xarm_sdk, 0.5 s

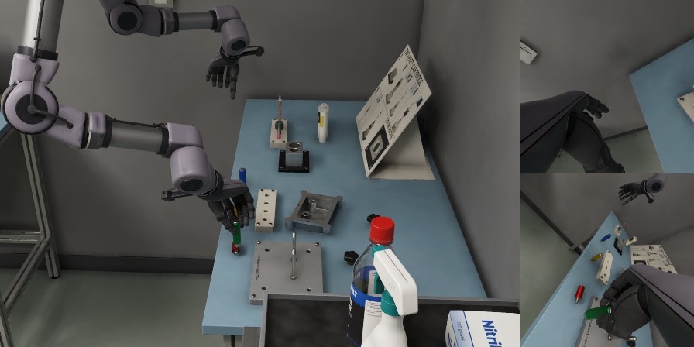R 307 -314 105, 31 -18 -93, 53 85 1, 10, tips 15 33 124, 21 58 126, 5 58 125, -11 52 121, -29 53 109. L 473 367 156, -9 -3 -100, -1 -100 3, 96, tips 15 12 123, 26 -105 124, 5 -106 125, -16 -106 122, -40 -102 103. Base. Camera 5 -1494 898, 26 84 -48, 96 -30 0
right.set_servo_cartesian([307.2, -314.1, 104.9, 179.5, 20.9, 148.1])
right.set_gripper_position(91)
right.move_thumb(14.9, 32.7, 124.0)
right.move_index(21.4, 58.0, 125.6)
right.move_middle(5.0, 58.0, 125.3)
right.move_ring(-11.2, 52.0, 121.4)
right.move_little(-29.3, 52.7, 109.1)
left.set_servo_cartesian([472.9, 366.9, 156.2, 178.2, 5.4, -0.8])
left.set_gripper_position(850)
left.move_thumb(15.0, 12.0, 123.1)
left.move_index(25.9, -105.4, 124.4)
left.move_middle(5.0, -106.2, 125.3)
left.move_ring(-16.1, -106.4, 121.7)
left.move_little(-39.7, -102.0, 103.2)
base.move(0.0, 0.0, 0.0)

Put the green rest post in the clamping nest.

right.set_servo_cartesian([369.5, -398.2, 150.6, 178.1, 19.5, 144.0])
right.set_gripper_position(0)
right.move_thumb(17.0, 48.0, 119.2)
right.move_index(20.4, 47.3, 121.6)
right.move_middle(5.0, 52.1, 122.5)
right.move_ring(-10.8, 52.0, 121.3)
right.move_little(-29.1, 53.4, 109.1)
left.set_servo_cartesian([473.0, 366.7, 156.2, 178.2, 5.4, -0.8])
